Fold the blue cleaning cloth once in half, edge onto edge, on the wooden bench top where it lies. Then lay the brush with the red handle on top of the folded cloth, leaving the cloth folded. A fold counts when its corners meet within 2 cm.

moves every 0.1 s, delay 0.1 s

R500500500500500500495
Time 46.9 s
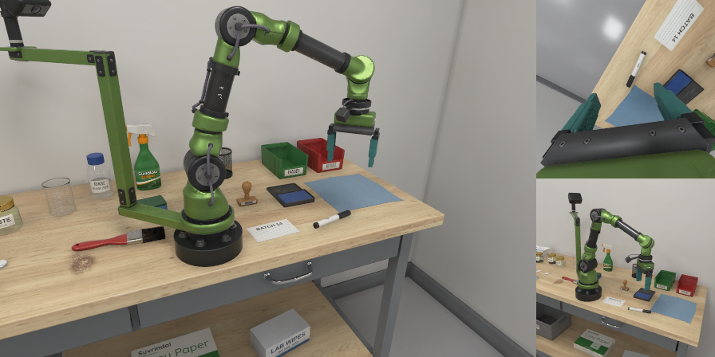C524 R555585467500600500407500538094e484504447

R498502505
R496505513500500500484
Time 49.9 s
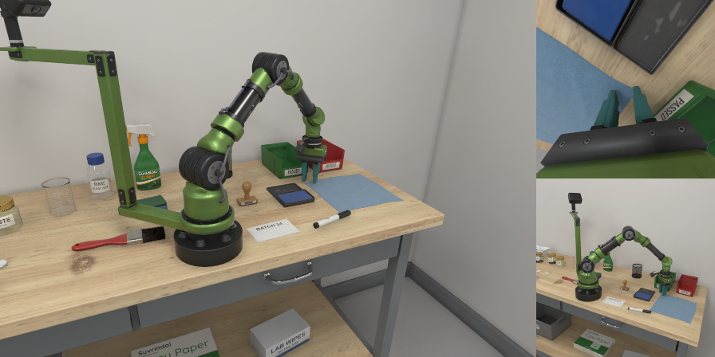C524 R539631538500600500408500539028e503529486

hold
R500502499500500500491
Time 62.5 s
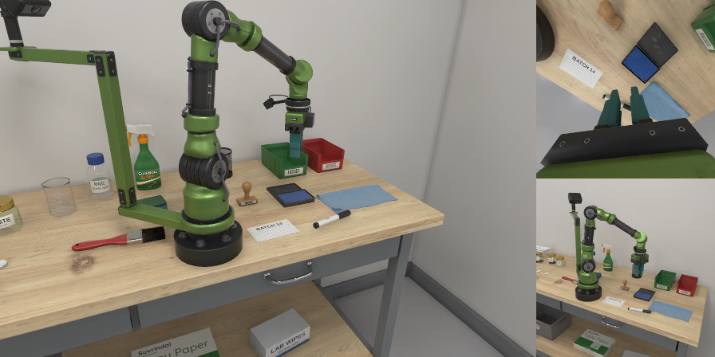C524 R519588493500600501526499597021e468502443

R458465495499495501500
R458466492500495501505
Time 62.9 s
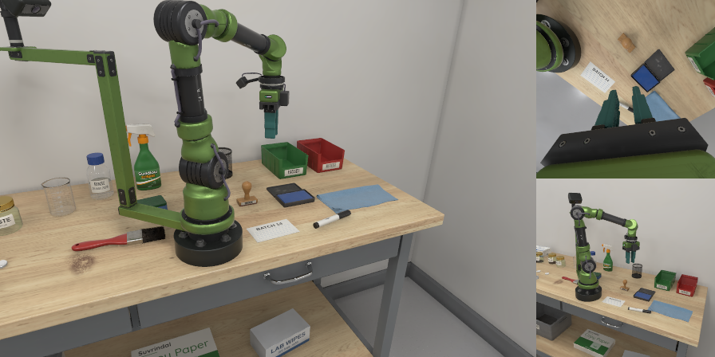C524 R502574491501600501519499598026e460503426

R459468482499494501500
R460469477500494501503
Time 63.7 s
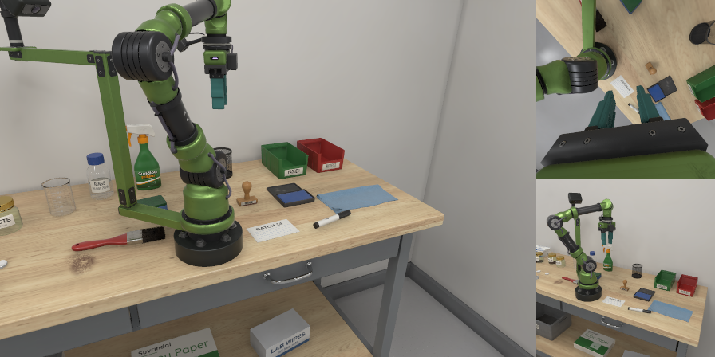C524 R470549468500600501501499600039e451516397

R468488456499494500500
R468493457499494500504
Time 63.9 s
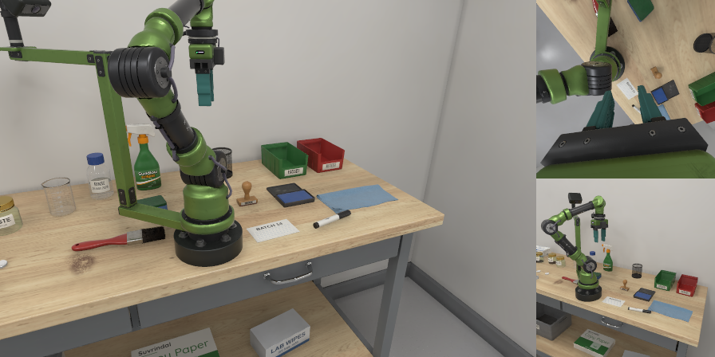C524 R463546459500600501497499600043e453522389

R471497464499495501500e539517481
R475501471499496501500e558508493
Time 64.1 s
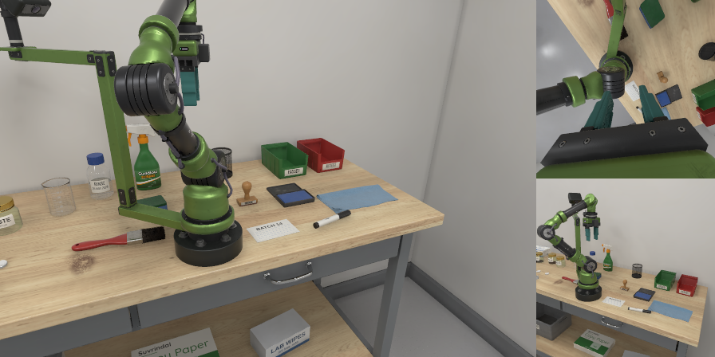C524 R456544450501600501492499600047e457527383

R476503473499497500503e561503502
R471506470499496500500e540505502
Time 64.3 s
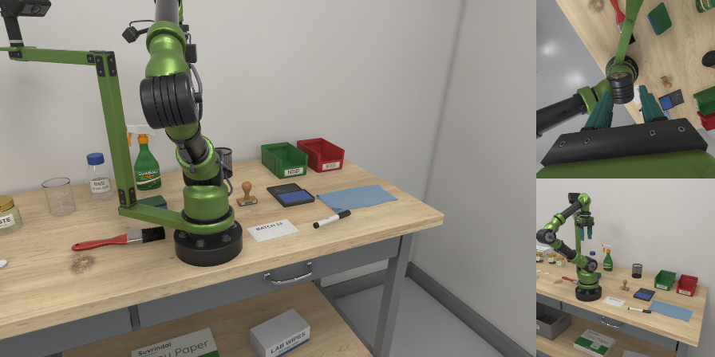C524 R451544444500600501489499599047e469530381

R465510466499496501504e515509495
R461515466499496501500e498512490
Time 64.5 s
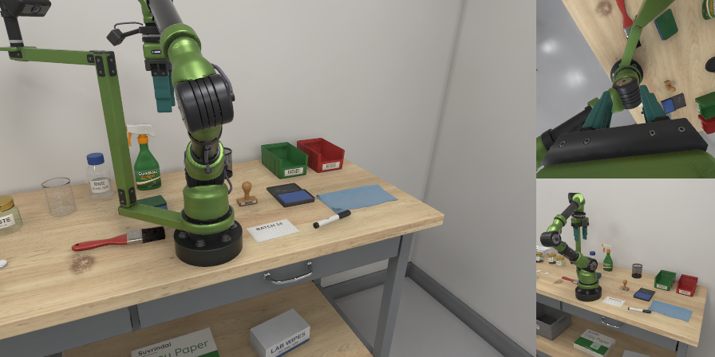C524 R445546438501600501487499599050e478531381

R459519468500496501503e491513488
R458522470500497501500e486513488
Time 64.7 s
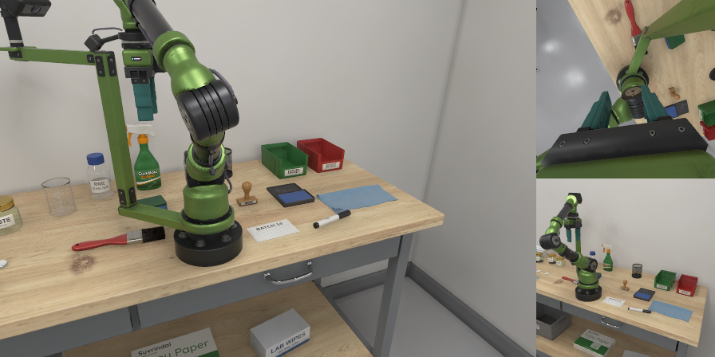C524 R437549430500600500484500599054e478533379

R458524472499497500500e483513488
R459527475499497500500e480514489
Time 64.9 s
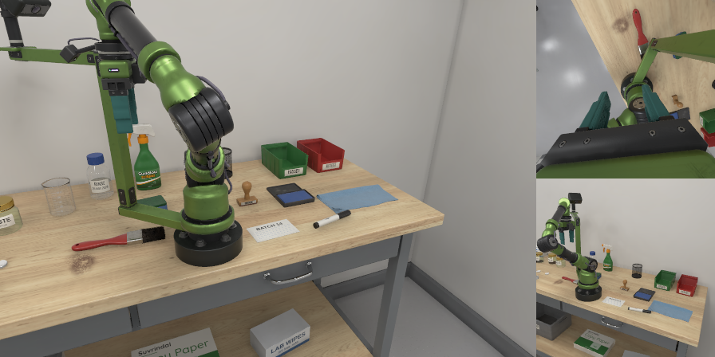C524 R428553424500600501481499598057e476536377

R459530477500497501500e479515489
R459533482500497501500e478516489
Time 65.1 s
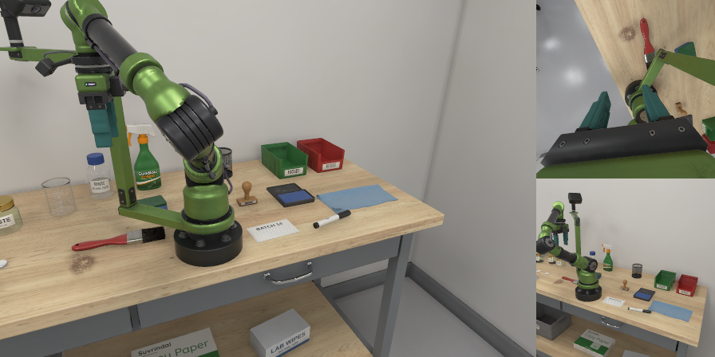C524 R420559418501600500479500598057e472539374

R460536486500497501500e477515491
R464540495499497501500e477515493
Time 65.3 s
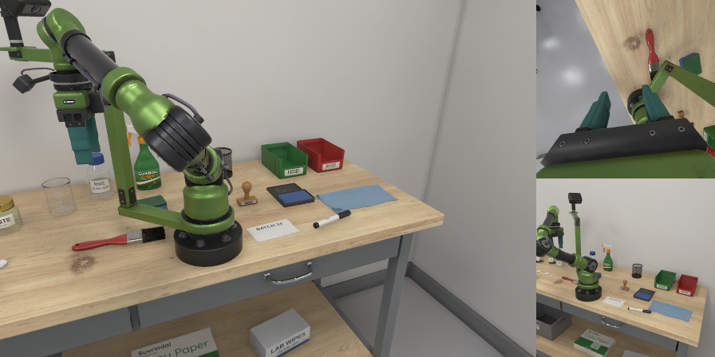C524 R411566414501600501477500597057e467542372

R469544504499497501500e478513494
R476546514500497501500e476516494
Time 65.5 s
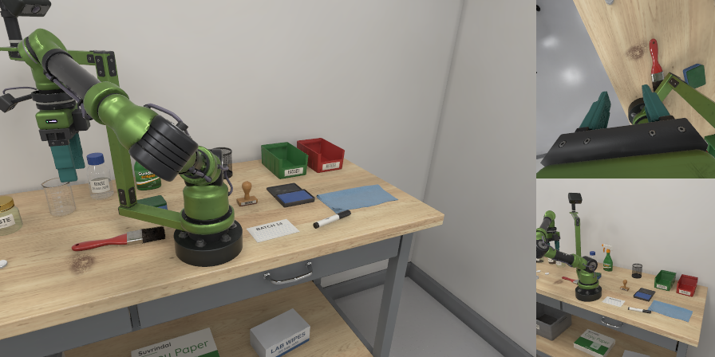C524 R403574412501600500475500597057e462545371

R482546522500497501500e476514496
R486546529500497502500e476509500
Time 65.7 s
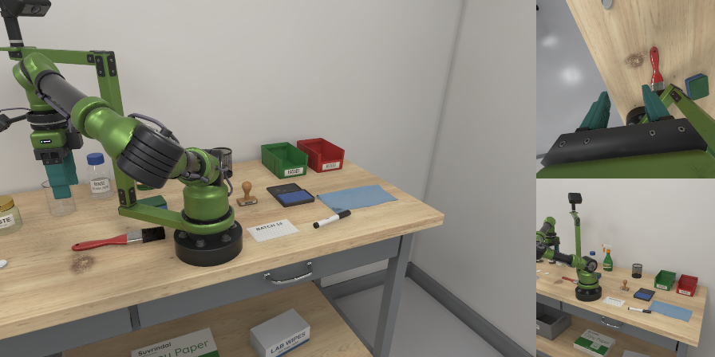C524 R398584414501600500473500596057e458548370

R489546531500496502500e476504503
R491546532500496501500e475500506
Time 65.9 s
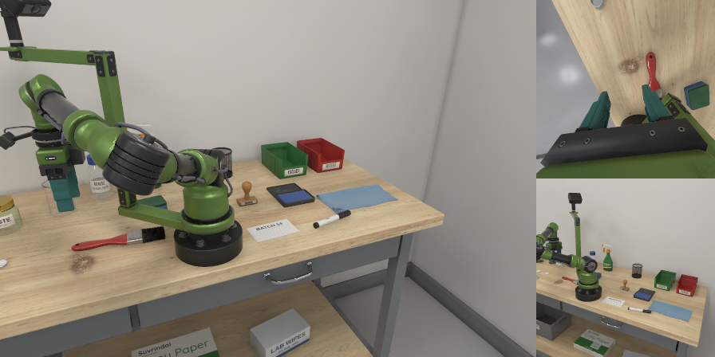C524 R395594420501600500471500596057e452550369

R491545531500496501500e472498508
R492544528501496501500e471499509
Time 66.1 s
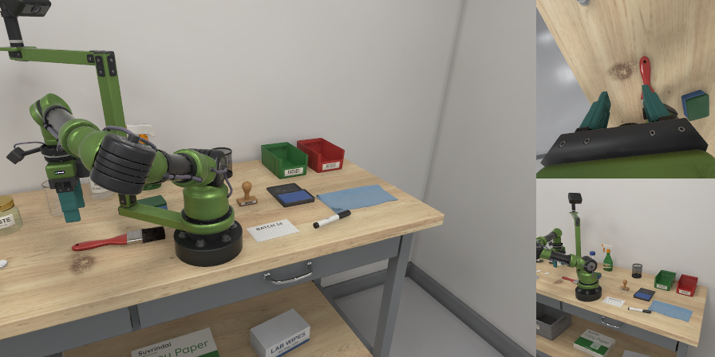C524 R394604426501600500468501595057e447550371

R493543524501496501500e472502509
R495535517e479500508
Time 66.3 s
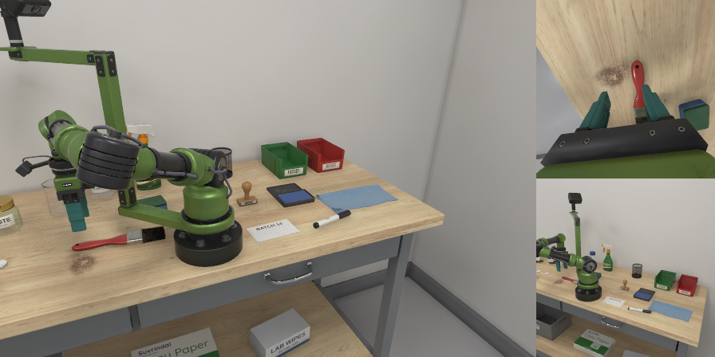C524 R392614432501600500465500594057e441550373

R497524510500498501500e487501505
R499512504e494502502
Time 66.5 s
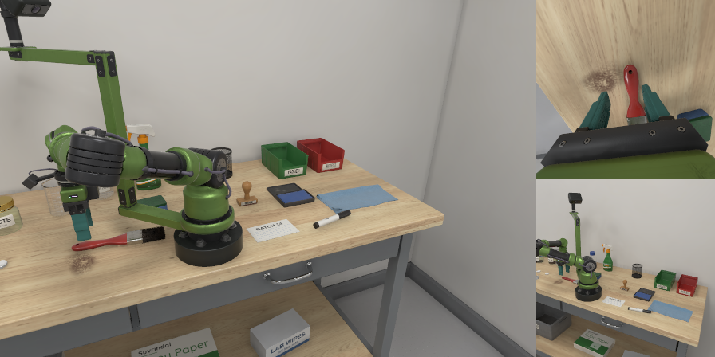C524 R391622436501600500464500593057e436550374

Re499502500
R500501501
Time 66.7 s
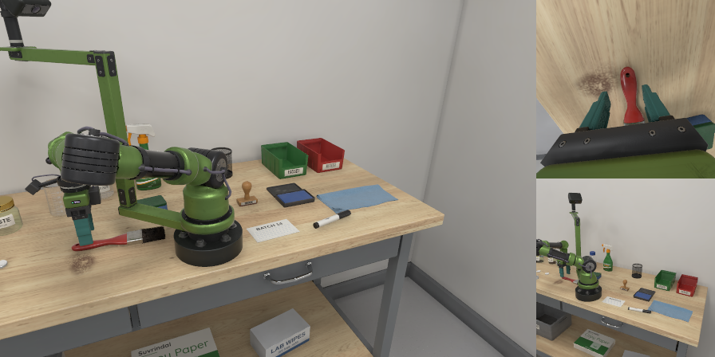C524 R391625437500600500462500593057e434550375

hold
hold
